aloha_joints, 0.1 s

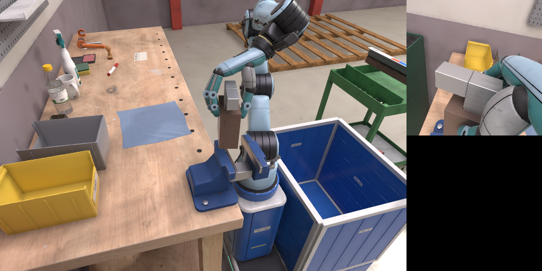R joints -75 -50 5 123 136 -77 -85, 441 159 266, 21 38 -90, 97 -22 13, 45, tips 18 23 148, 25 86 149, 4 86 149, -14 85 145, -33 85 130. Camera 636 685 639, -18 -75 -63, -97 25 -2
[-1.303, -0.872, 0.093, 2.146, 2.377, -1.350, -1.483, 0.39, 0.018, 0.023, 0.148, 0.025, 0.086, 0.149, 0.004, 0.086, 0.149, -0.014, 0.085, 0.145, -0.033, 0.085, 0.130]

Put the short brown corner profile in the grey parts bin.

[-1.041, -0.853, 0.101, 2.138, 2.418, -1.229, -1.564, 0.26, 0.018, 0.050, 0.142, 0.025, 0.071, 0.146, 0.005, 0.078, 0.147, -0.015, 0.083, 0.144, -0.032, 0.083, 0.130]
